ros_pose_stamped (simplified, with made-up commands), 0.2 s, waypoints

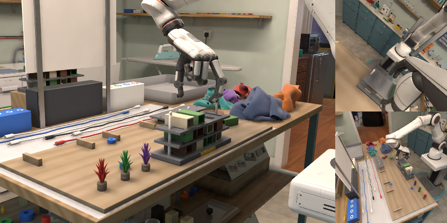R 542 16 1024, 1 1 -100, -99 -13 -1, 90, tips 21 11 177, 34 122 178, 9 122 178, -14 57 94, -31 56 84. Base. Camera -74 975 1233, 59 -78 -23, -79 -61 3
pose: {position: {x: 0.5420, y: 0.0163, z: 1.0237}, orientation: {x: -0.751, y: 0.660, z: -0.001, w: 0.008}}
gripper: {position: 0.0900}
thumb: {thumb_x: 0.0209, thumb_y: 0.0109, thumb_z: 0.1768}
index: {index_x: 0.0338, index_y: 0.1221, index_z: 0.1779}
middle: {middle_x: 0.0090, middle_y: 0.1222, middle_z: 0.1779}
ring: {ring_x: -0.0139, ring_y: 0.0565, ring_z: 0.0941}
little: {little_x: -0.0306, little_y: 0.0559, little_z: 0.0843}
base: {forward: 0.0000, left: 0.0000, turn_left: 0.000}

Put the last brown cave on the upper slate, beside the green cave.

pose: {position: {x: 0.5601, y: -0.0326, z: 1.0291}, orientation: {x: -0.782, y: 0.623, z: -0.002, w: 0.003}}
gripper: {position: 0.0909}
thumb: {thumb_x: 0.0210, thumb_y: 0.0097, thumb_z: 0.1768}
index: {index_x: 0.0338, index_y: 0.1223, index_z: 0.1779}
middle: {middle_x: 0.0090, middle_y: 0.1224, middle_z: 0.1780}
ring: {ring_x: -0.0140, ring_y: 0.0567, ring_z: 0.0935}
little: {little_x: -0.0304, little_y: 0.0559, little_z: 0.0842}
base: {forward: -0.0004, left: 0.0008, turn_left: 0.000}
